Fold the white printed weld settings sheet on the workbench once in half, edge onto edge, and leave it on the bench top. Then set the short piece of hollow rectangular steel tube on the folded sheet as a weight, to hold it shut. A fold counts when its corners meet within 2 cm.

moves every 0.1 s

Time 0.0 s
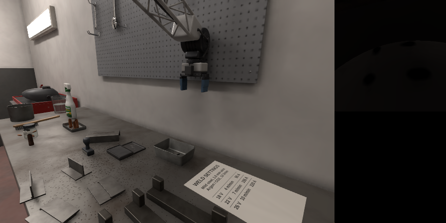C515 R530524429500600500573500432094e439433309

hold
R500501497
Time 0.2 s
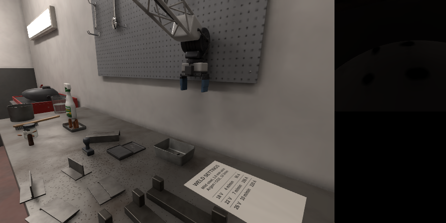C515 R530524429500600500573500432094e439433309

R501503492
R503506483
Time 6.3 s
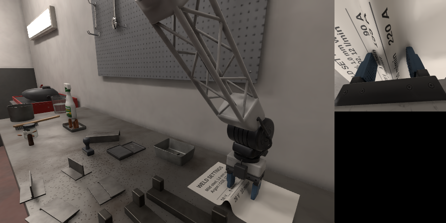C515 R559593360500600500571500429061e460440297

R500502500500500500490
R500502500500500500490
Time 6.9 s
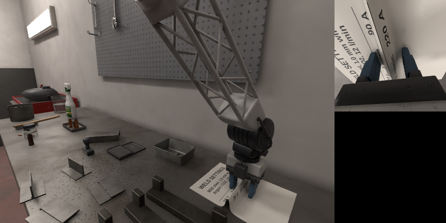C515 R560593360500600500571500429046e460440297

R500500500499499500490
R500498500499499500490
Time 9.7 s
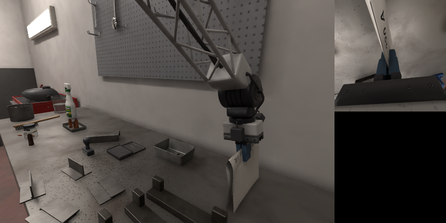C515 R558566361515598485570479431002e445433291

R498507503487500487500
R498513503487500487500
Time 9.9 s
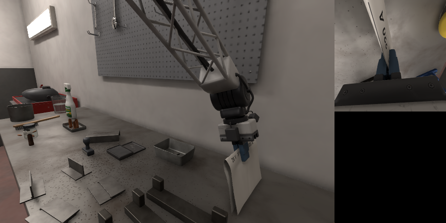C515 R558568361523594476567466434002e444433293

R497517503487500487500
R497518502487500487500
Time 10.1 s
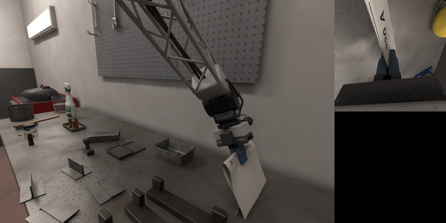C515 R558571362532589467563454437002e445435296

R497517503487500487500
R496520504488500488500
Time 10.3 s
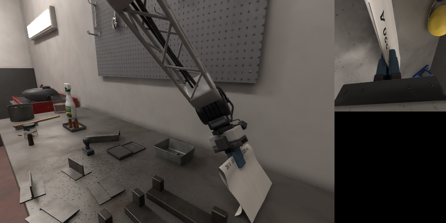C515 R557575363540582459558443442002e446437300

R496522505489500489500
R495525505490500490500
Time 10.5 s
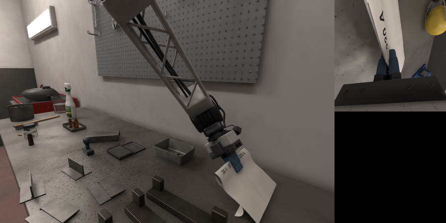C515 R556579364547575453553434447002e448440305

R495524504491500491500
R496519503493500494500
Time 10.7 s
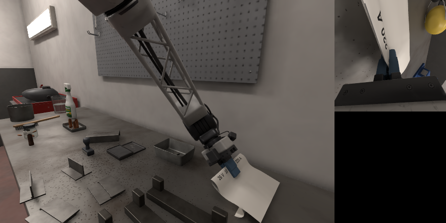C515 R555585364552568448548427452002e450443309

R498512502496500496500
R500506501498500498500
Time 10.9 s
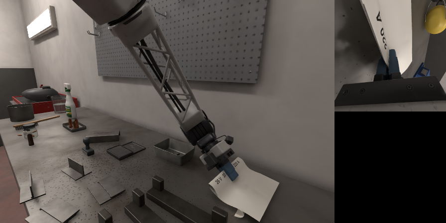C515 R554587365554565446546424454002e451444312

R500502500
hold
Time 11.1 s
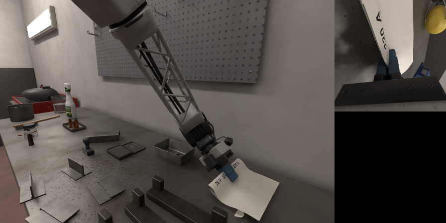C515 R554588365554564445546423455002e451445312

hold
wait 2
R500495500
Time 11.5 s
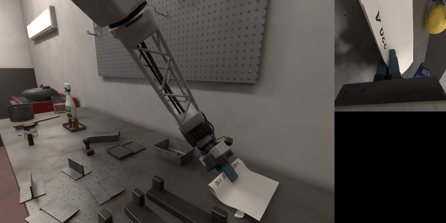C515 R554588365554564446546423455002e451445312

R500489500
R500480501
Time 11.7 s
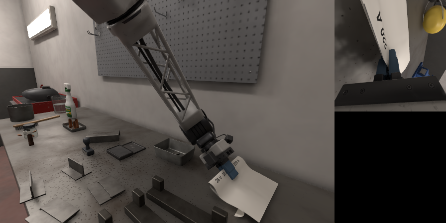C515 R554585365554564446546423455002e450444311

R501473500
R503466498
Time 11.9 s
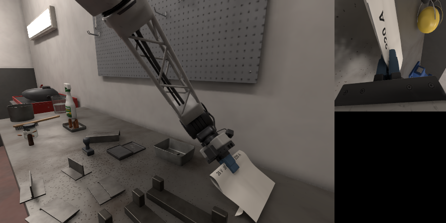C515 R555578365554564446546423455002e448442309

R506463494500500500500
R512465488
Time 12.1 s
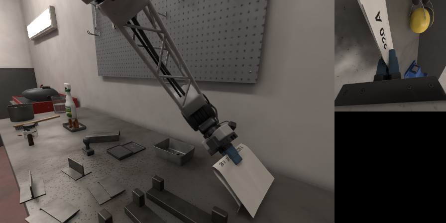C515 R556570363554564446546423455002e445439305

R517471483
R519477480
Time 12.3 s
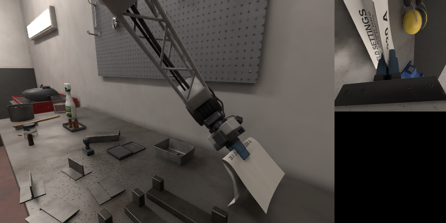C515 R560565360554564446546424455002e444437301

R519482481
R514488486
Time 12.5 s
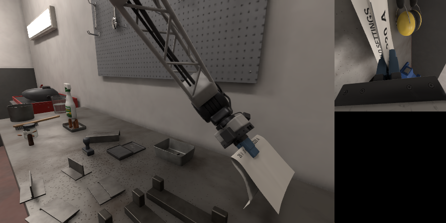C515 R564561356554564446546424455002e444436298

R509493491
hold
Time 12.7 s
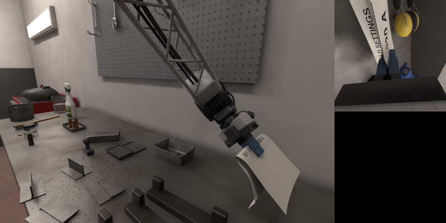C515 R566560354554564446546423455002e444436297

hold
R500500500
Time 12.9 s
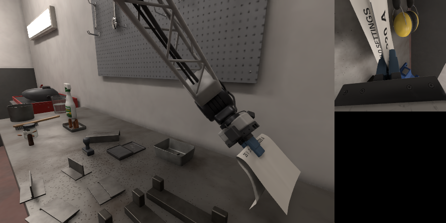C515 R566560354554564446546423455002e444436297

hold
hold
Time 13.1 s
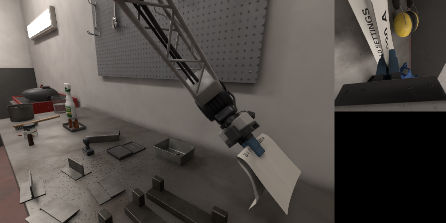C515 R566560354554564446546423455002e444436297

hold
hold
hold
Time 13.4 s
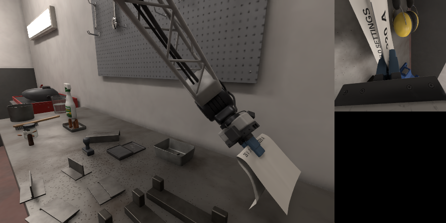C515 R566560354554564446546423455002e444436297

R501504499499500499500
R502508498497500497500
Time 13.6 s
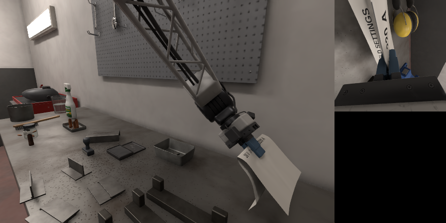C515 R566561354555563445545422456002e444436297

R503515497495500494500
R502520498493500493500
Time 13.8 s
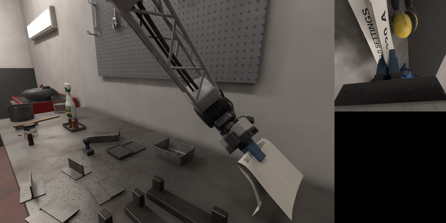C515 R567565353558558443541419459002e446437299

R497522503494500494500
R491520509496500496500
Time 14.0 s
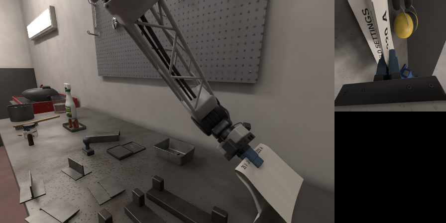C515 R566569354560554440538416462002e448440303

R487517513497500497500
R484515516
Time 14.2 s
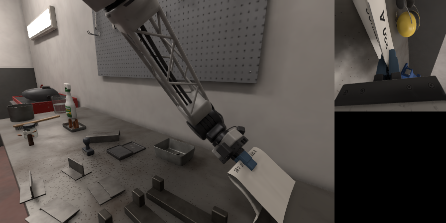C515 R563573357561551439536414464002e449441306

R483515518500500500500
R483515517502500502500
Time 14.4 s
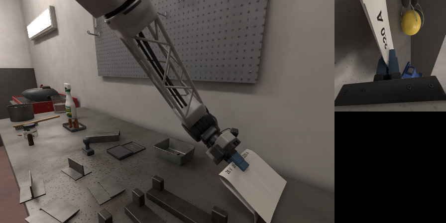C515 R559576361561552440536414463002e449443308

R483516517504500504500
R484518516506500505500
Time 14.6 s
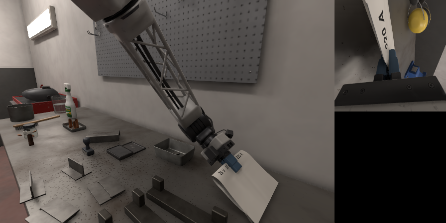C515 R555579364559555441539417461002e449443310

R486519515506500506500
R488518513505500505500
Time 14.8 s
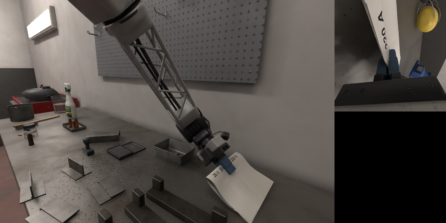C515 R552583367556560444542420457002e449444312

R491516509504500504500
R493512506503500503500
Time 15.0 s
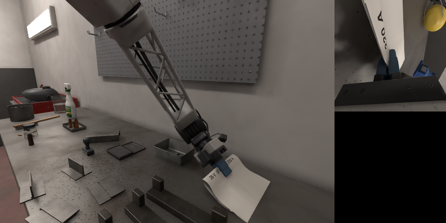C515 R550587369555563445544422455002e449445313

R497506503
R499502501
